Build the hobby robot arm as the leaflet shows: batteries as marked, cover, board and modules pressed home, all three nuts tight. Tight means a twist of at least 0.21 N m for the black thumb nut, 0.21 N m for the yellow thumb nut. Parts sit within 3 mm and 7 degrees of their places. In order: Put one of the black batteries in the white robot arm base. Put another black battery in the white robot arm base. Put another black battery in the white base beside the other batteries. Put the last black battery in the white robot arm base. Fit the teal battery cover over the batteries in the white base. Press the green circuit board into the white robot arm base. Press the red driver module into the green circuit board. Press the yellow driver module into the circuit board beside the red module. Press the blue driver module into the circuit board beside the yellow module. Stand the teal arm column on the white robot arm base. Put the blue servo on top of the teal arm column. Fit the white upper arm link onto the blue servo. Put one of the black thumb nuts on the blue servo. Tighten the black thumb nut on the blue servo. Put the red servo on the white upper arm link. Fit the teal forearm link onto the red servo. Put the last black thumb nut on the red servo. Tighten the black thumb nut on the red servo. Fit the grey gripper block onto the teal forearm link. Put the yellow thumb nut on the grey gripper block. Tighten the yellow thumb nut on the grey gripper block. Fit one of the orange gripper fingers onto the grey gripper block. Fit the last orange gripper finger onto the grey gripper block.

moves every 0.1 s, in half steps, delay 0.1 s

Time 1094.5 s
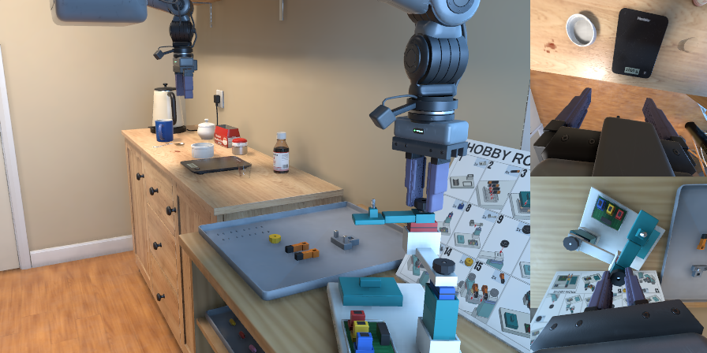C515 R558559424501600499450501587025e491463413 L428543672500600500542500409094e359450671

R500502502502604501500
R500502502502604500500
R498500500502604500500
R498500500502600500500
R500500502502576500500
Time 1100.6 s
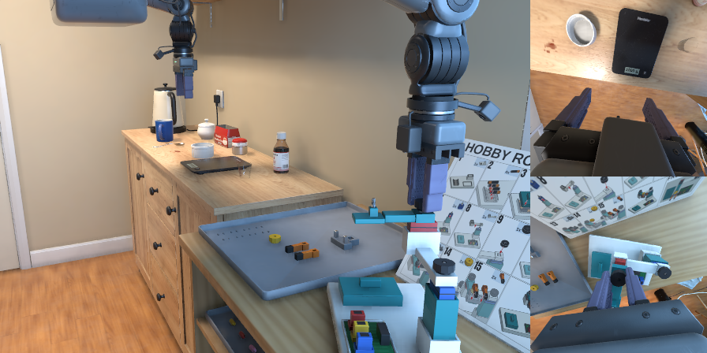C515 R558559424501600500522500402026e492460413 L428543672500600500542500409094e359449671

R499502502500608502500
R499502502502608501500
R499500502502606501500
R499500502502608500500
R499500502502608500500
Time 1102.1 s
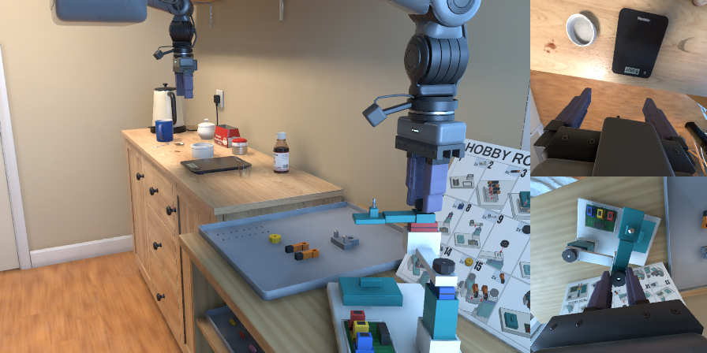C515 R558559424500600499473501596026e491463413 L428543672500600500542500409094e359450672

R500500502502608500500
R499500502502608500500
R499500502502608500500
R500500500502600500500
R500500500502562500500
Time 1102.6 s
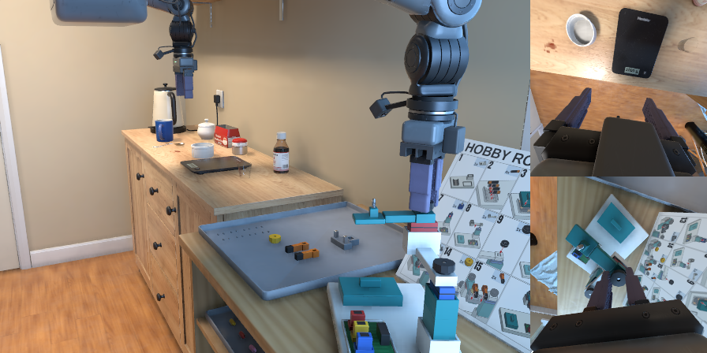C515 R558559424500600499569501572026e491464413 L428543672500600500542500409094e359450671

hold
hold
hold
R500500502502500500510
hold
hold
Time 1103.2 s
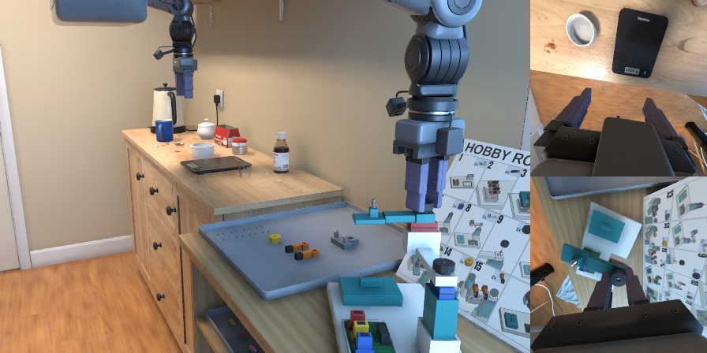C515 R558559424500600499586500551026e491464413 L428543672500600500542500409094e359450672

hold
hold
hold
R500500498500476500500
R500500498498432500500
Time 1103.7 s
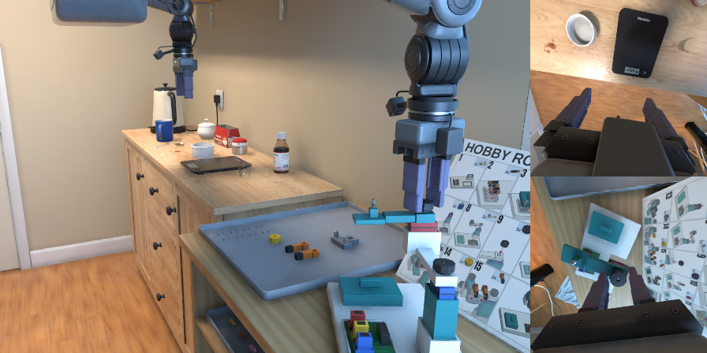C515 R558559424500600500586500551036e491464413 L428543672500600500542500409094e359450672

R500500500498402500500
R500500502500394500500
R500500500500392500500
R500500498500392500500
R500500500500392500500
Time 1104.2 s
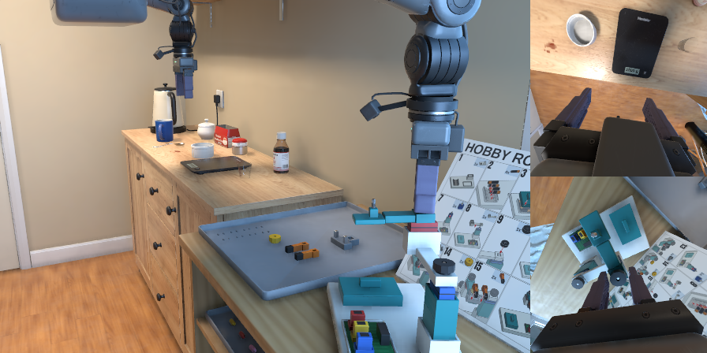C515 R558559424501600500518500598036e491464413 L428543672500600500542500409094e359450672

R500500500498392500500e504490501
R500500500498392500500
R500500500500392500500
R498500500500392500500
R500500500500394500500
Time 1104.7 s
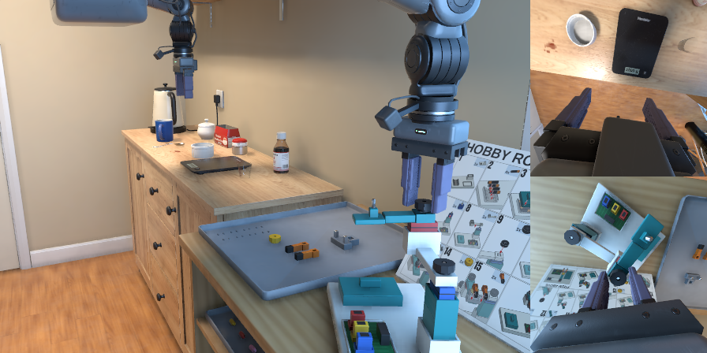C515 R558559424500600500425500566036e491462413 L428543672500600500542500409094e359450672

R500500500500392500500
R500500500500392500500
R500500500498394500500
R500500500498394500500
R500500500500392500500
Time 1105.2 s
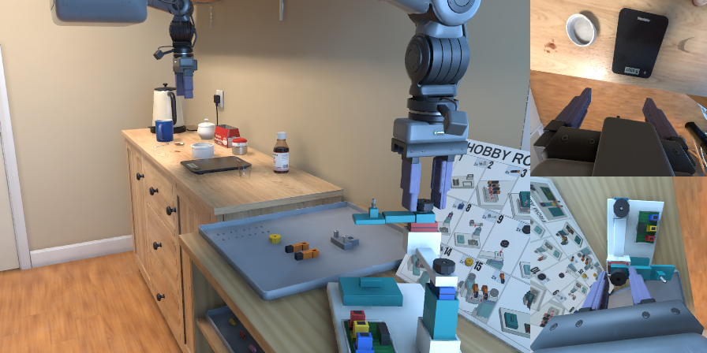C515 R558559424500600500405500470036e491462413 L428543672500600500542500409094e359450672

R500500500500392500500
R500500500500392500500
R500500500500392500500
R500500500500392500500
R500500500500394500500
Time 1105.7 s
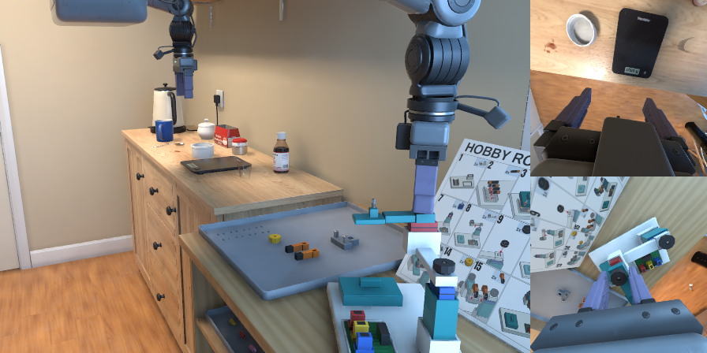C515 R558560424500600500477500403036e492461413 L428543672500600500542500409094e359450672

R500500500500392500500
R500500500500392500500
R500500500500394500500
R500500500500394500500
R502500500500408500500
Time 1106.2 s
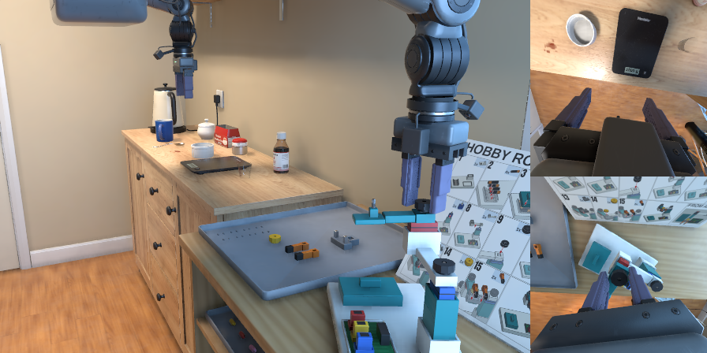C515 R558560424500600500571500430036e492461413 L428543672500600500542500409094e359450672

R502500500500438500500
R500500500500458500500
R498500500500464500500e502492500
R498500500500464500500
R500498500500464500500
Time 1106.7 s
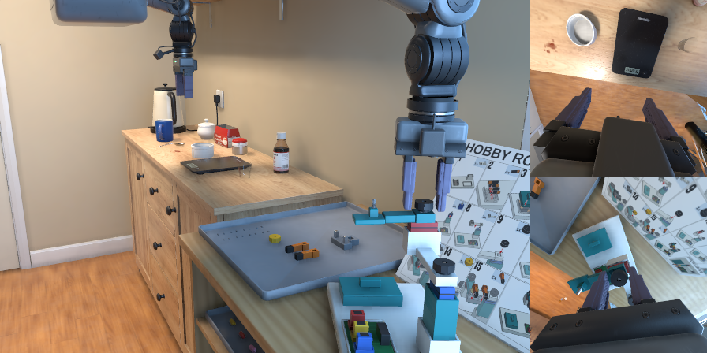C515 R558560424500600500599500483036e492460414 L428543672500600500542500409094e359450672

R500500498500474500463
R502500500500488500500
hold
hold
hold
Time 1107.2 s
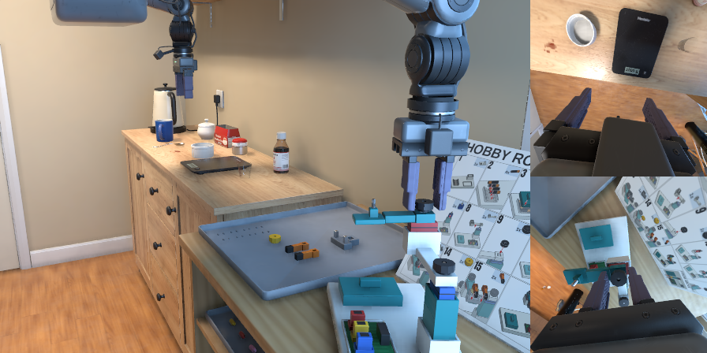C515 R558559424500600500600500503028e492460414 L428543672500600500542500409094e359450672

hold
R500500500500526500500
R500500500500568500500
R498500500500598500500
R498500500500606500500
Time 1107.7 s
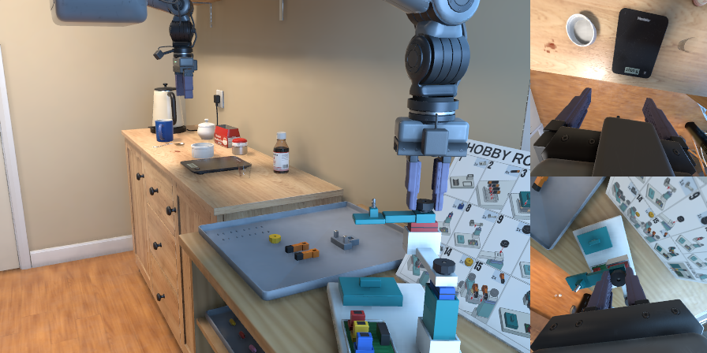C515 R558559424500600500598500478026e492460414 L428543672500600500542500409094e359450672

R498500500500608500500
R498500500500608502500
R498500500502608501500
R498500500502608501500
R498500500500606502500
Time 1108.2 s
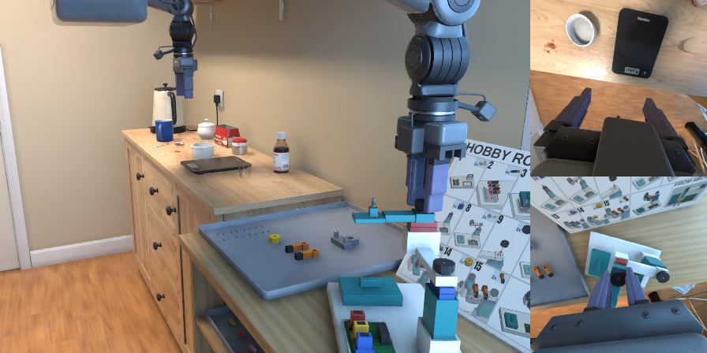C515 R558559424500600500531500405026e492461413 L428543672500600500542500409094e359450671

R499502502500608502500
R499502502502608500500
R499500502502608500500
R500500502502608500500
R500500502502608501500
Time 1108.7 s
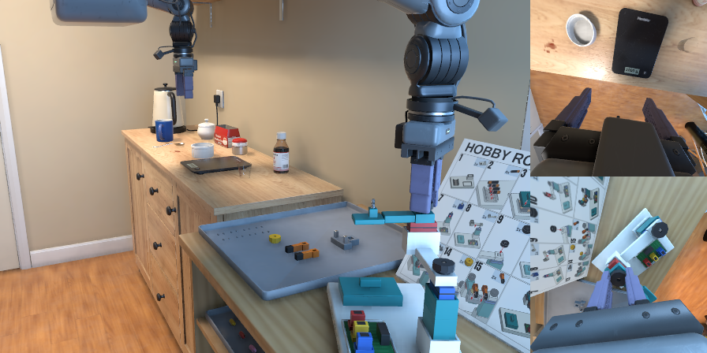C515 R558560424501600500435500424026e491462413 L428543672500600500542500409094e359450671

R500500502502608501500e500498502
R499500502500608500500
R500500502500608500500
R500500502502608501500
R498500500502590501500
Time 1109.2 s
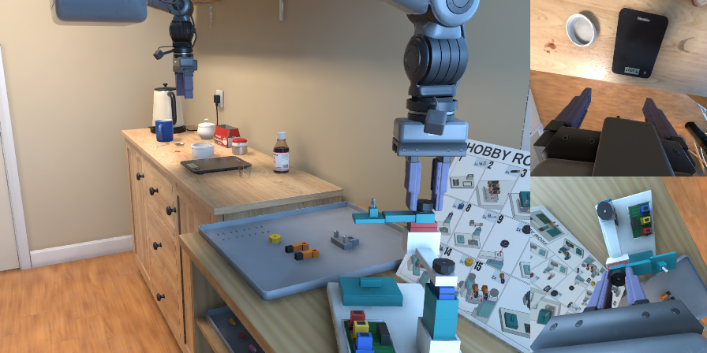C515 R558560424501600499402501517026e491462413 L428543672500600500542500409094e359450672

R499500502502562500500
R499500502502542500500
R499500502502536501500
R500500502502536501500
R500500502502536501500
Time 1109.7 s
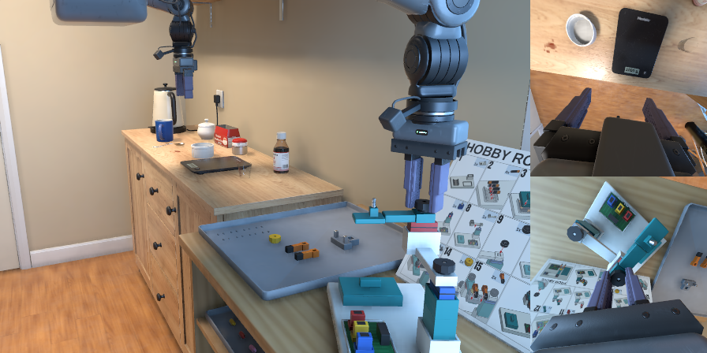C515 R558560424501600499428501570026e491463413 L428543672500600500542500409094e359450671

R499500502502552500500
R499500502502580500500
R499500502502600501500
R500500502502606501500
R500500502502608500500e500498500
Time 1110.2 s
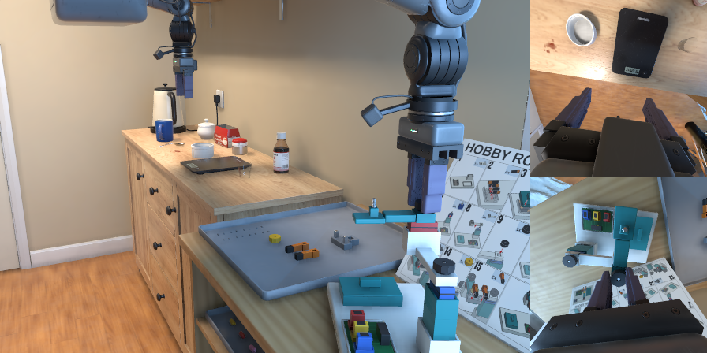C515 R558560423500600499484501599026e491463413 L428543672500600500542500409094e359449672

R499500502502608500500
R499500502504608499500
R500502502504608499500
R500500502502582500500
R500500502502540500500
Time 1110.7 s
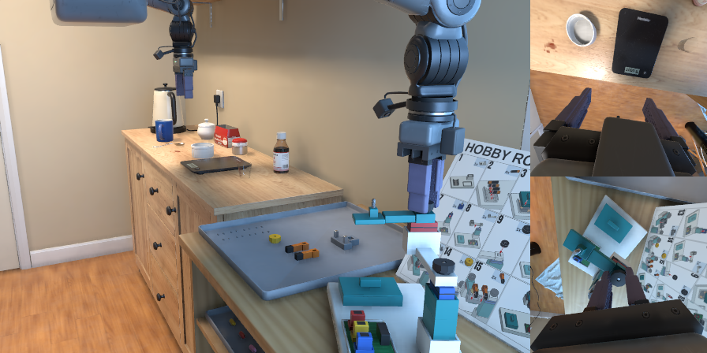C515 R558560424500600499576500565026e491464413 L428543672500600500542500409094e359450672

hold
hold
R500500502500500500510
hold
hold
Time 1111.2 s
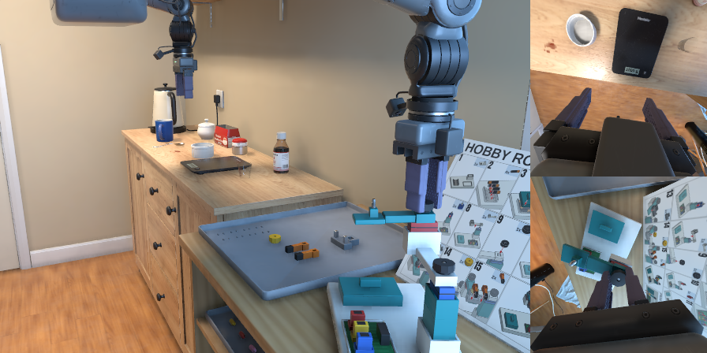C515 R558560424500600499587500550026e491464413 L428543672500600500542500409094e359450672

R500500500
R500500498502492500500
R500500498500454500500
R500500500500414502500
R500500500500396502500
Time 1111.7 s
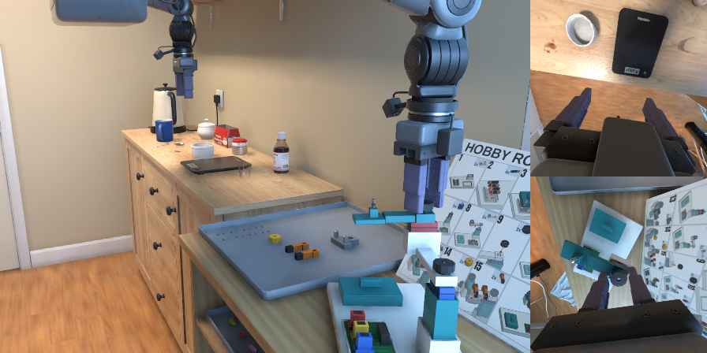C515 R558560424500600499578500563036e491464413 L428543672500600500542500409094e359450672

R500500500500392500500
R500500500500392500500
R500500500500392500500
R500500500500392500500
R500500500500392500500
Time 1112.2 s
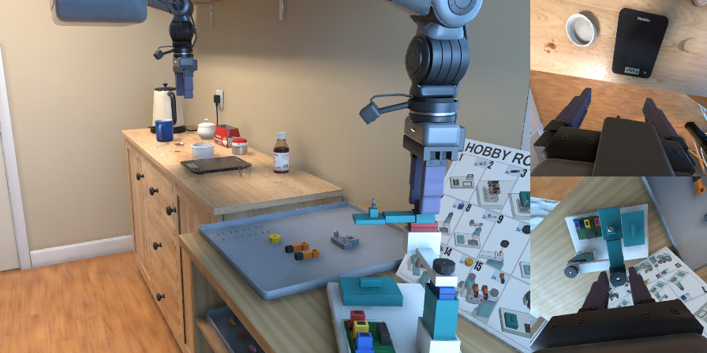C515 R558560424500600500487500599036e491464413 L428543672500600500542500409094e359450672

R500500500500392498500
R500500500500392498500
R500500500500394500500
R500500500498394500500
R500500500498392500500e502490501
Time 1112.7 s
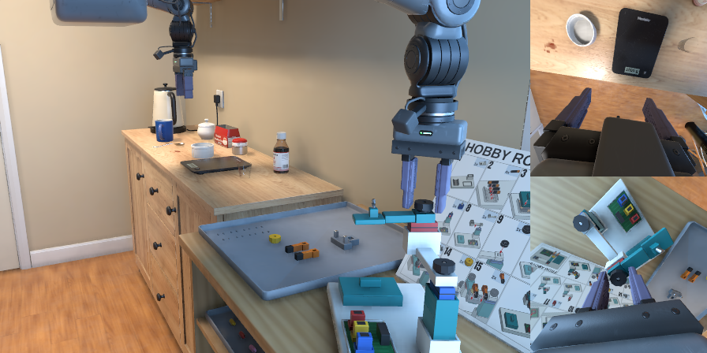C515 R558560424500600501408500540036e491463413 L428543672500600500542500409094e359450672

R500500500500392500500
R502498500500392500500
R500500500500392500500
R500500500500394500500
R500500500500394500500
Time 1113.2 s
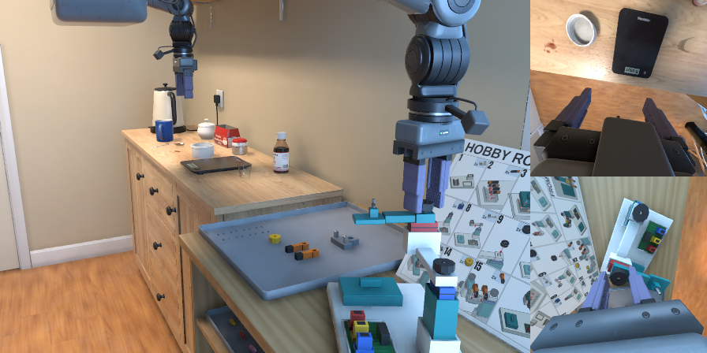C515 R558560424500600500419500442036e492461413 L428543672500600500542500409094e359450672

R500500500500392500500
R500500500500392500500
R500500500500392500500
R500500500500392500500
R500500500500392500500
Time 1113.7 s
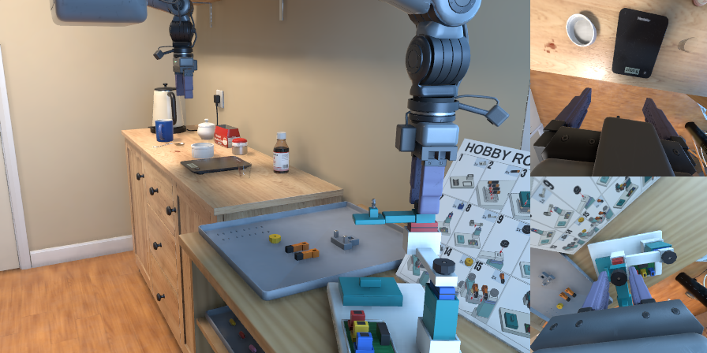C515 R558560424500600500508500400036e492461414 L428543672500600500542500409094e359450672

R500500500500392500500
R500500500500394500500
R500500500500394500500
R500500500500392500500
R500500500500400500464
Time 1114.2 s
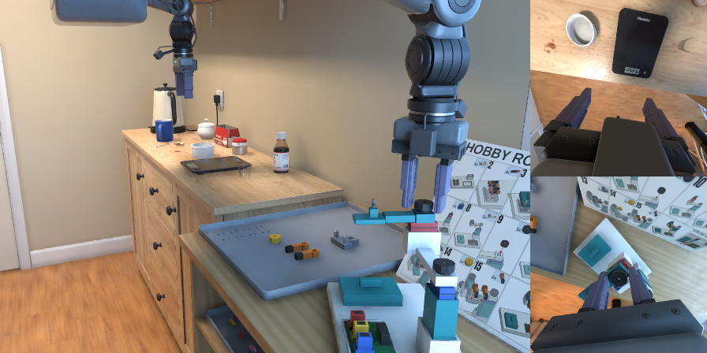C515 R558560424499600500589500455036e492461414 L428543672500600500542500409094e359450672

R500500500500438500500
R500500500500478500500
hold
hold
hold
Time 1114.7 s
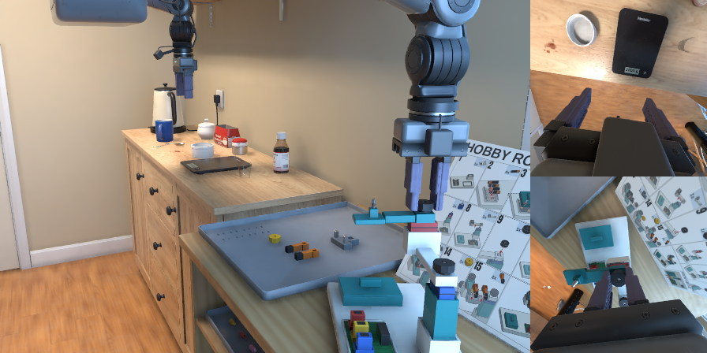C515 R558560424500600500600500503025e492460414 L428543672500600500542500409094e359450672

R500500498500508500500
R500500498500546500500
R500500500500588500500
R498500500500604500500
R498500500500608500500
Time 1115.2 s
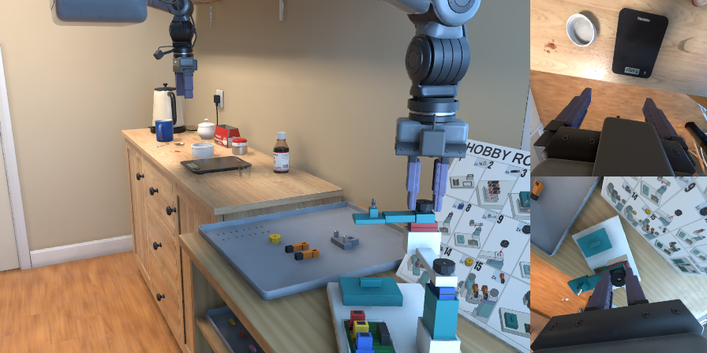C515 R558560424500600500595500468025e492461414 L428543672500600500542500409094e359450672

R500500500500608500500e504496501
R500500500500608502500
R498500500500608502500
R498502500500608500500
R498500500502606500500
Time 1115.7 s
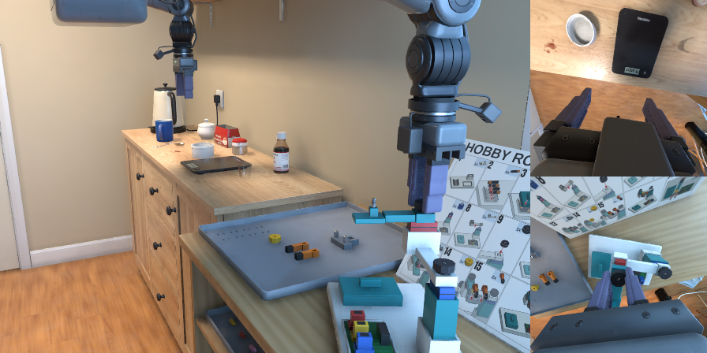C515 R558560424500600500521500402025e492461414 L428543672500600500542500409094e359450671

R499500502502608501500
R499500502502608501500
R499500502500608500500
R499500502502608500500
R500500502502606500500
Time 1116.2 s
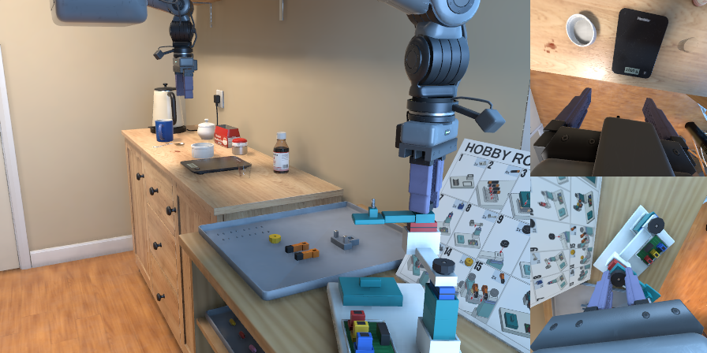C515 R558560423500600499427500432025e491461413 L428543672500600500542500409094e359450671

R500500502502608501500
R500500502502608501500
R500500502502608500500
R500500502502608500500
R500500502502608500500
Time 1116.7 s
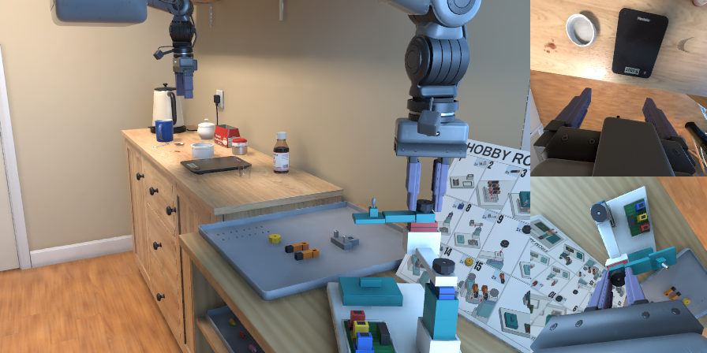C515 R558560424500600500404500527025e491462413 L428543672500600500542500409094e359450672

R500500502500608500500
R499500502500608500500
R500500502502608500500e500494500
R500500502502608500500
R500500502502606500500
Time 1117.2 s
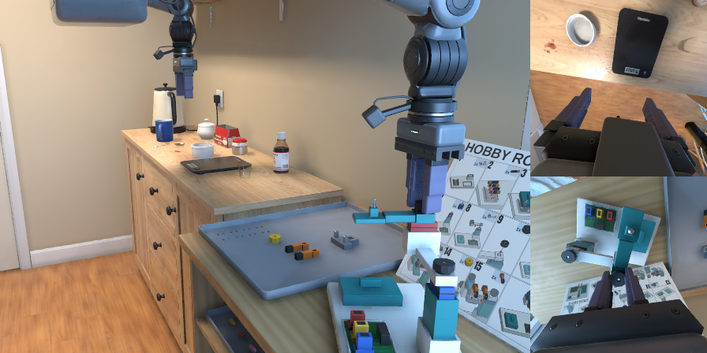C515 R558560424501600499474501597025e491463413 L428543672500600500542500409094e359450672

R499502502502606500500
R498500500502608500500
R498500500502608500500
R500500502502602500500
R500500502502562501500
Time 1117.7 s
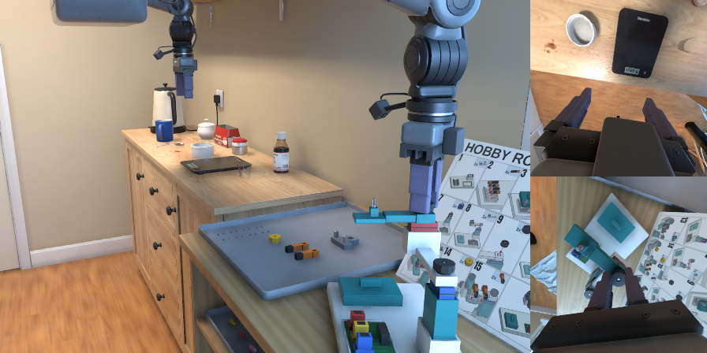C515 R558560424500600499569501572025e491464413 L428543672500600500542500409094e359450672

R500500500502522501500
hold
R498500500502500500500
hold
hold
